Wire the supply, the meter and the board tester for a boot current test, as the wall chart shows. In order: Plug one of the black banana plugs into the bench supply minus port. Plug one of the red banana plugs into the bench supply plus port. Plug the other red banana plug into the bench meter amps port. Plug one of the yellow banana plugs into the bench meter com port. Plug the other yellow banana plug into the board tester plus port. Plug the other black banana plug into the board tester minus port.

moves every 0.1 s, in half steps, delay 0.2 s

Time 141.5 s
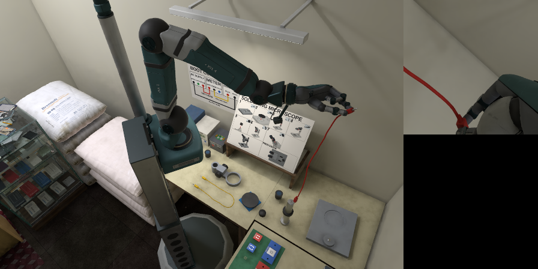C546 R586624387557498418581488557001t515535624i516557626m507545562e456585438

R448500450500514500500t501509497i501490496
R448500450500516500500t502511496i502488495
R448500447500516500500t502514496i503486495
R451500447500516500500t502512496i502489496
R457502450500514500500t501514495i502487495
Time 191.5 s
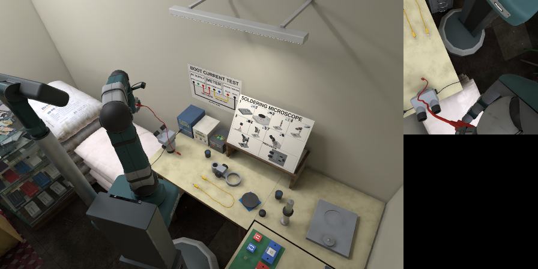C546 R399704507510564576476576440001t516535624i516557626m507545562e421630402

R495488504
R497494503
hold
hold
hold
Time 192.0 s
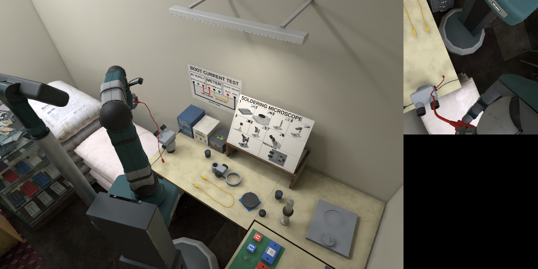C546 R397700508509564577476576440001t516535624i516557626m507545562e420630403

hold
hold
hold
hold
hold
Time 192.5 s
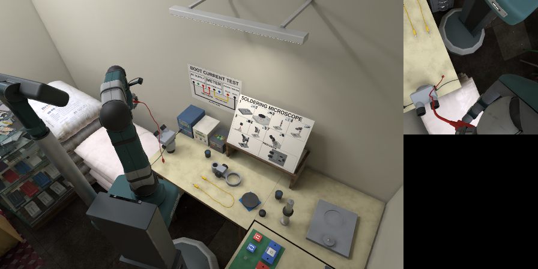C546 R396701509509564577476576440001t516535624i516557626m507545562e420630403

hold
hold
hold
hold
hold
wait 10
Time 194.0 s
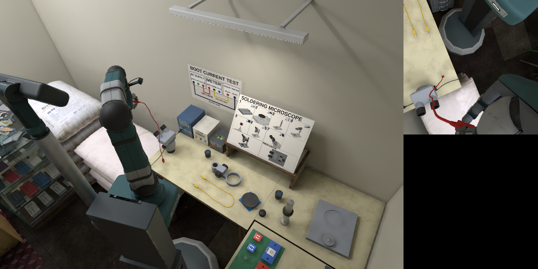C546 R396701509509564577476576440001t516535624i516557626m507545562e420630403

hold
hold
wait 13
R502500499
R506500498
R510502496
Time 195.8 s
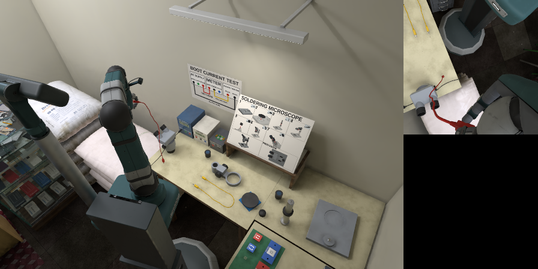C546 R396701509509564577476576440001t516535624i516557626m507545562e420630403

R517506495500502500500
R523510493500504500500
R529514491500504500500
R532516488499506498500
R534518487499506498500
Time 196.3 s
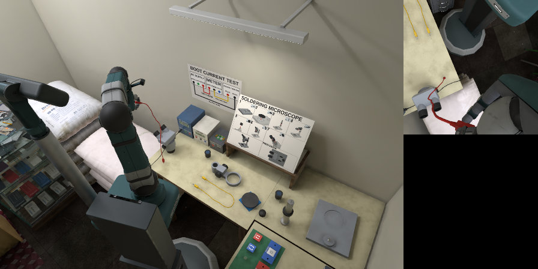C546 R400702507510564577476576440001t516535624i516557626m507545562e421630401

R532520488
R532522488499504498500
R531524486499506498500
R531524486499506498500
R530524489499504498500
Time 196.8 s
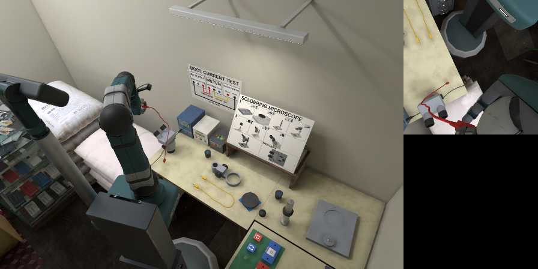C546 R408707504514564576474576441001t516535624i516557626m507545562e422630398

R529526491499504498500
R527528492499504498500
R527530492499504498500
R526530493499504498500
R525530492499504498500
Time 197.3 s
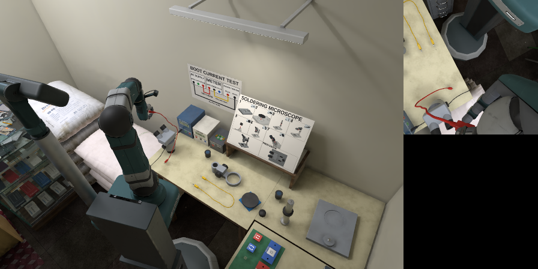C546 R415714501517565574472576441001t516535624i516557626m507545562e422630397

R525530492499504498500
R525530492499504498500
R524532495499504498500
R524534495499504498500
R523532496499504498500
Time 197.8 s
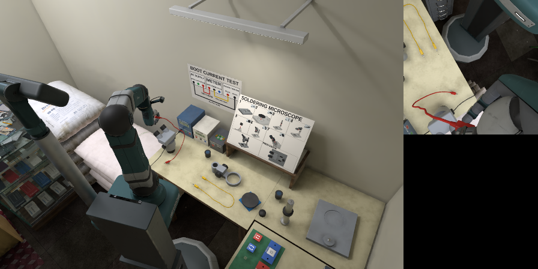C546 R421722499520565573471575441001t516535624i516557626m507545562e422630398

R522532494499506498500
R520532496
R521532497499504498500
R523532499497504500500
R521534500497504500500
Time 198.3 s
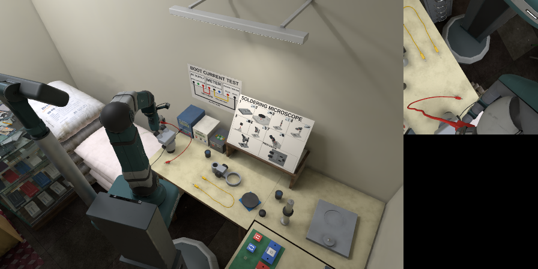C546 R427731498523566572469575441001t516535624i516557626m507545562e421630402

R521536500497504500500
R521534500499504498500
R517534498499504498500
R517536498497504500500
R517538501497504500500
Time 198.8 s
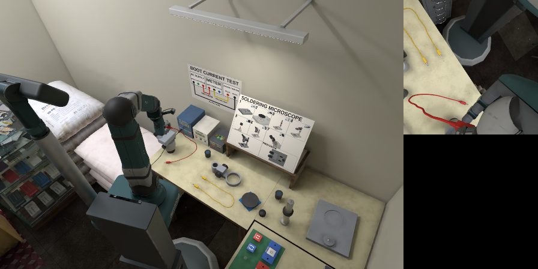C546 R433740498526567569467574441001t516535624i516557626m507545562e422631409

R517536504
R517534504499504498500
R517534501
R515536502497502500500
R515536505497502500500
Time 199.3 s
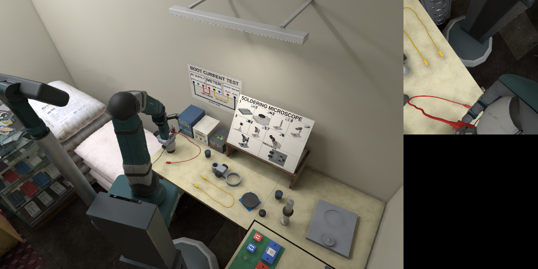C546 R436748498528568567466573441001t516535624i516557626m507545562e423632417

R514536507
R512538505500504500500
R510538505497504500500
R509536508
R509536511
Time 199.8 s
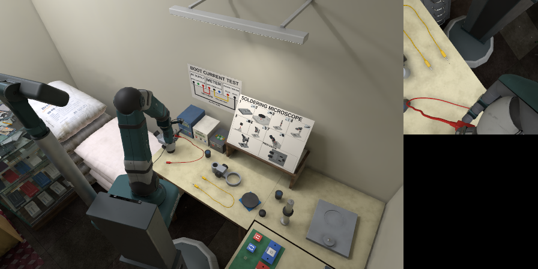C546 R441759499530570565464572440001t516535624i516557626m507545562e425635427

R509538511497502500500
R508538509
R508536512
R506536510497502500500
R508530509
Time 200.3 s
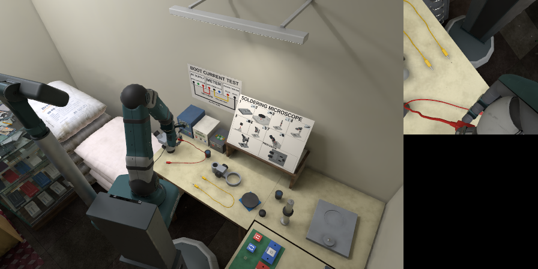C546 R443769502531571563462570439001t515535624i516557626m507545562e427640437

R507526508
R504520505
R503516503
R501508502500500500500
hold
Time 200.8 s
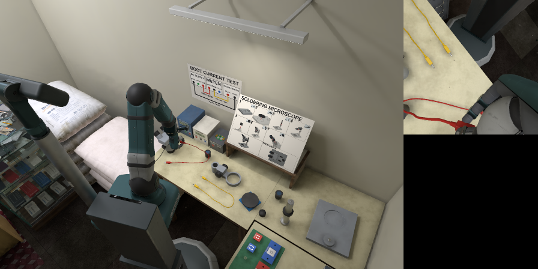C546 R445777504531572562462569438001t515535624i516557626m507545562e429644445

R500500500
hold
R500500500
R499504496498502501500
R498508491498504501500
R498512489498506501500
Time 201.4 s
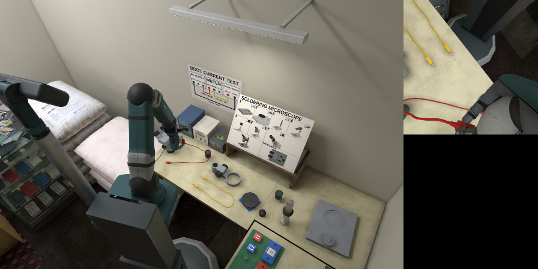C546 R445778504531572562462569438001t515535624i516557626m507545562e429645446

R497514484498508501500
R497520479496508501500
R495526476496510501500
R493528477496510501500
R492528478494510502500
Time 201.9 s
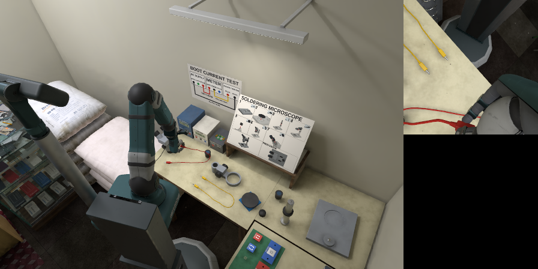C546 R444782501534574558458567439001t515535624i516557626m507545562e429646448

R490528479494510502500
R490530482494510502500
R488532484494508502500
R488532484493506501500
R485532486493506501500
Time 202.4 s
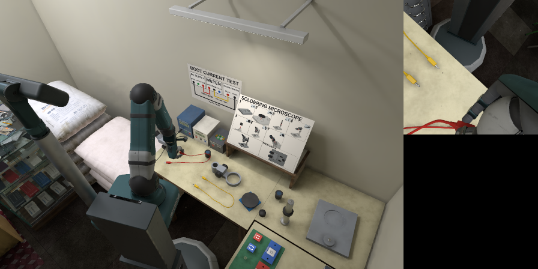C546 R442790494538577551450563441001t515535624i516557626m507545562e429650453

R485530489493506501500
R484530490493506501500
R484530490493504501500
R484530490493504501500
R483530493493504501500
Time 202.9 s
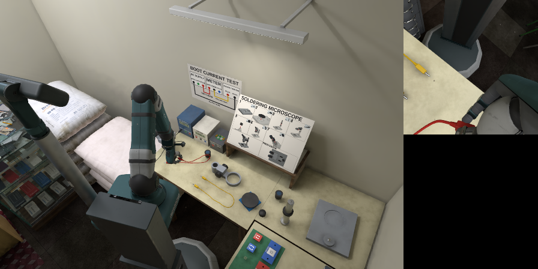C546 R438799491540581543447559439001t515535624i516557626m507545562e427655459

R482532495493502501500
R482532497493502501500
R483532502493500501500
R483532505492500499500
R481530506492500499500
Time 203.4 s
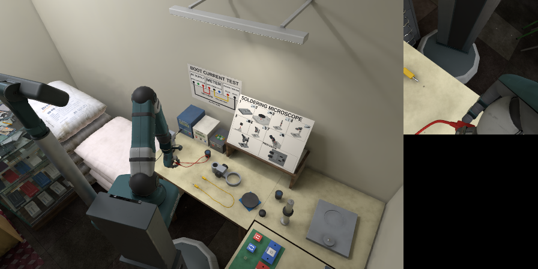C546 R433807489541583537445555437001t515535624i516557626m507545562e424662465

R478530506492500499500
R477528507492498499500
R478528508492496499500
R479526510492498499500
R479528510492498499500
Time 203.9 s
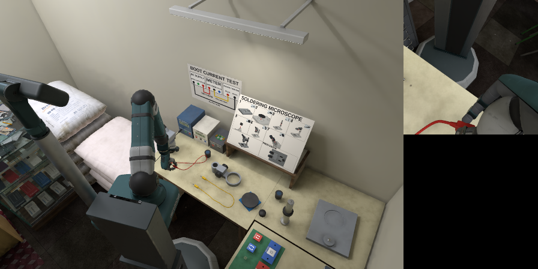C546 R428815491541586531446550433001t515535624i516557626m507545562e420671471

R481528511492498499500
R485530510493498498500
R489528509494500500500
R492526507494500500500
R495520504
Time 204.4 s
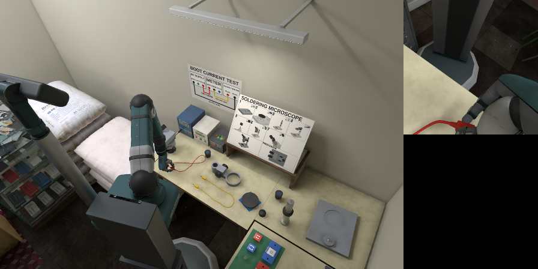C546 R422822493542587525448546428001t515535624i516557626m507545562e415680476

R498514501
R500508500
hold
hold
hold
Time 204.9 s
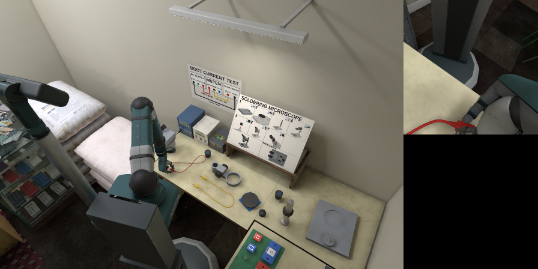C546 R421827494542588523448544427001t515535624i516557626m507545562e414685478

hold
R503500500497502500500
R506500500
R511500501497504500500
R516500500496506498500
R518500500494508500500
R520502499493508498500
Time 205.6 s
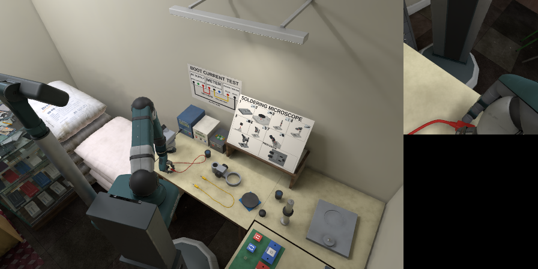C546 R422827494543588521447543427001t515535624i516557626m507545562e415685478

R521502500492508499500
R521502500492508499500
R518502500494508500500
R516502497496506498500
R511500498497504500500
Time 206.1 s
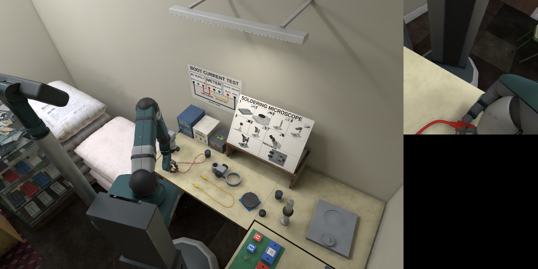C546 R428827494545589512442539428001t515535624i516557626m507545562e419688479

R508500501497504500500
hold
hold
hold
hold
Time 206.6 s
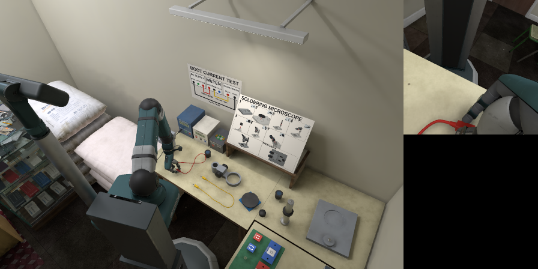C546 R431828493545589508439537430001t515535624i516557626m507545562e422689480

hold
R499500498
hold
hold
hold
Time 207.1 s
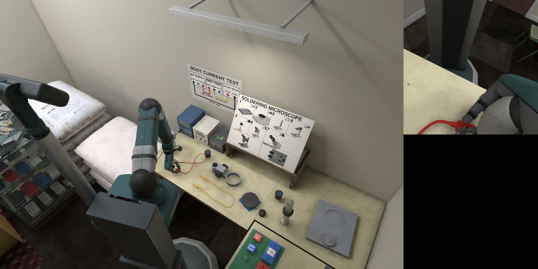C546 R431828493546589508439537430001t515535624i516557626m507545562e422689480

hold
hold
Rt501507498i501494498
Rt500502500i500499500
Rt500498500i500501500
Rt500496500i500503500
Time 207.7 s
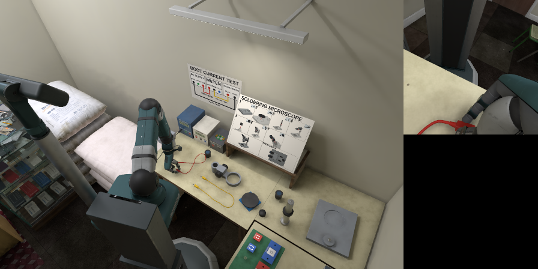C546 R431828493546589508439537430001t515535624i516557626m507545562e422689480

Rt500493499i499507499m500500501
Rt500493500i499509499m500499505
Rt500496500i499505499m500499504
Rt500499500m500499507
Rm500500505
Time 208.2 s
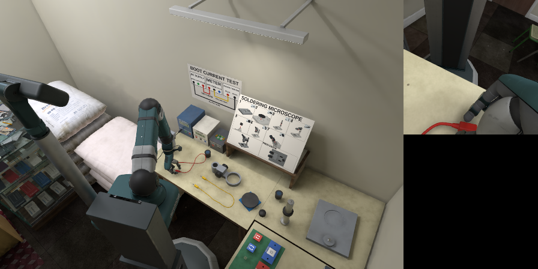C546 R431828493546589508439537430009t515530624i516563626m507545563e422689480

hold
Rm499500502
Rm499500502
Rm500500502
Rm500500502
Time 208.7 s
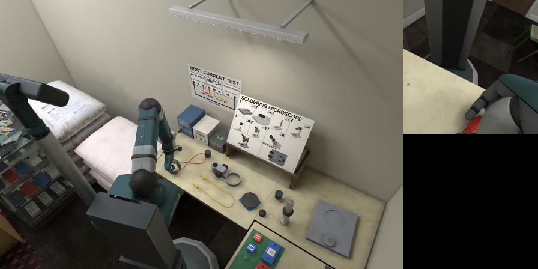C546 R431828493546589508439537430012t515527624i515566625m507543571e422689480

Rm500500502
hold
hold
R500494500
R501486502502502499500
R501478502502504499500
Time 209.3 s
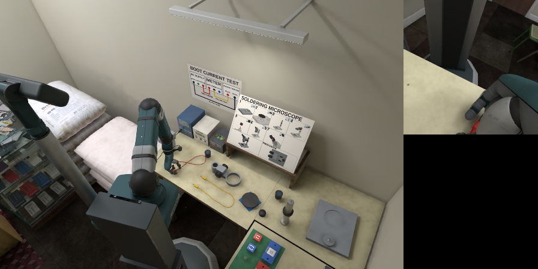C546 R431828493546589508439537430012t515527624i515566625m506543574e422689480

R500472503503506497500
R498466501507510496500
R497464500509516495500
R499468498512524492500
R500474500513530491500
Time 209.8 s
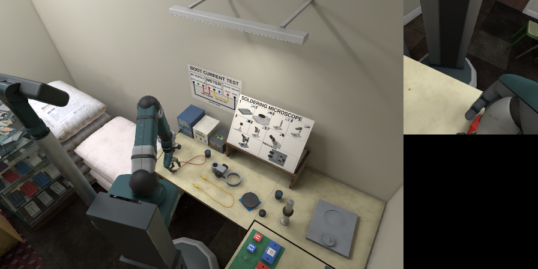C546 R431822494547588508437540434012t515527624i515566625m506543574e422683478

R501480502515532492500
R500484503515532492500
R498486501515534492500
R497488500515534492500
R500490497514532495500
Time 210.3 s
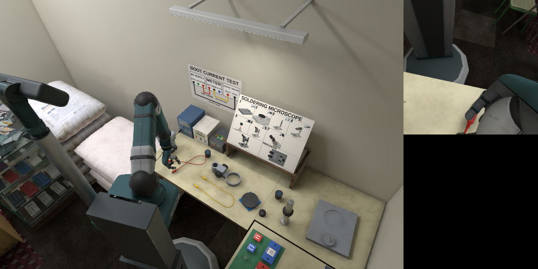C546 R431815493555583506427551454012t515527624i515566625m506543574e421675474

R503490500514532495500
R501492502513534497500
R500494503513534497500
R500494500514534498500
R500494500514534498500
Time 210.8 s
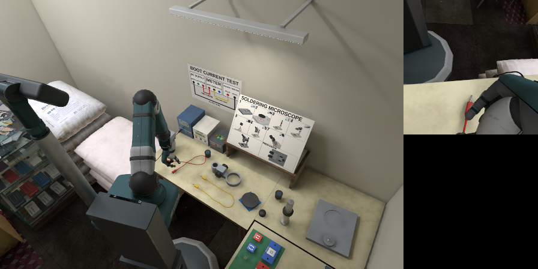C546 R431812493560580499421559485012t515527624i515566625m506543574e422670471

R500494500513534499500
R501496502513534499500
R502496499514534501500
R503496500513534502500
R503498500513534502500
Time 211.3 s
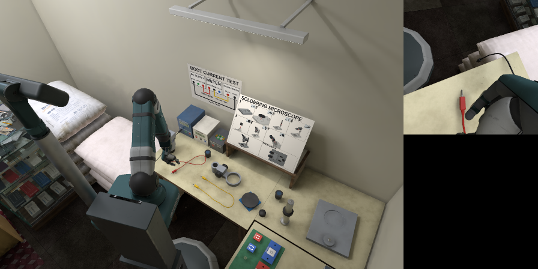C546 R430811493559580489422560521012t515527624i515566625m506543574e423667469

R501498502513534502500
R500498500514534504500
R501498502512534505500
R503500500512534505500
R503500500512534505500
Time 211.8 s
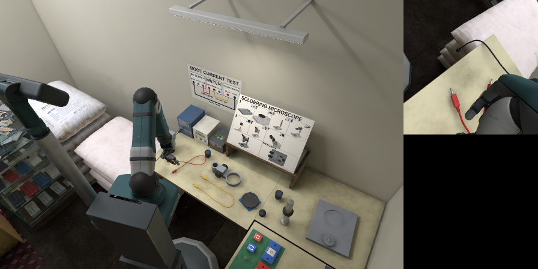C546 R431810493552583481433553551012t515527624i515566625m506543574e424665468

R504500499514532507500
R504500499514532507500
R503498500512534508500
R502498499512534508500
R503500497512532508500
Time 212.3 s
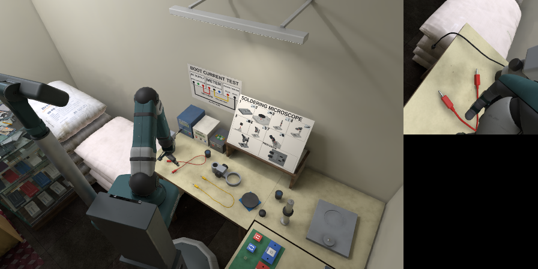C546 R431810493540588477449543575012t515527624i515566625m506543574e426665467

R503500497514532509500
R504500499514532509500
R503502500512532511500
R502502499512532511500
R503502497513532512500
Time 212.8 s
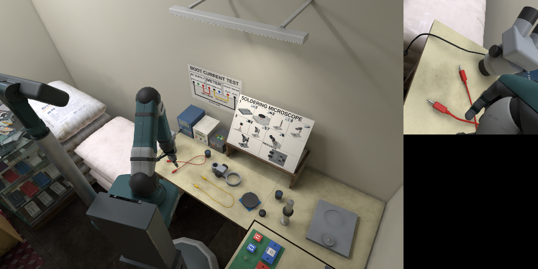C546 R431810493526594477472530591012t515527624i515566625m506543574e428664467

R505502496513532512500
R506504498513532512500
R504504499512532514500
R503504497513532515500
R503504497515530514500
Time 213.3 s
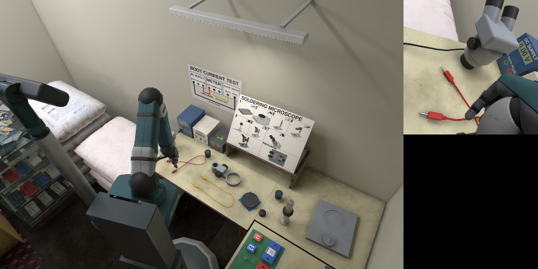C546 R431811492509598483498517598012t515527624i515566625m506543574e430666468

R505506496515530514500
R505508496513530515500
R505508496513530515500
R503506497512524514500
R503506497511520512500
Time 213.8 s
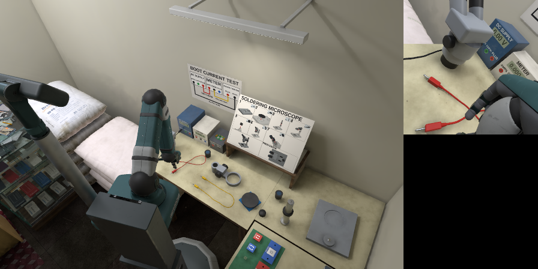C546 R431812492494600494522507597012t515527624i515566625m506543574e433670470

R503504497508516509500
R502502499505512506500
R502502499503506503500
hold
hold
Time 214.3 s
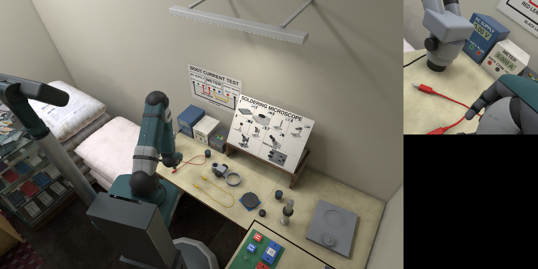C546 R431814492483598505540502592012t515527624i515566625m506543574e434674472

hold
Rt500499501i500501501
Rt500491502i499511502
Rt500477502i499525502
Rt500468499i500530499
Rt500470497i501527496
hold
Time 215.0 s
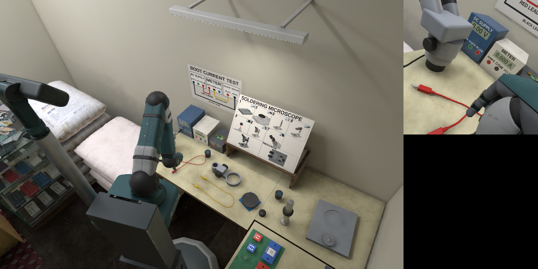C546 R432814492482598506541502591028t515518626i514579628m506543574e434675473

hold
hold
hold
R498500501500496497500t501515501i500489502
R497500503500492494500t501516500
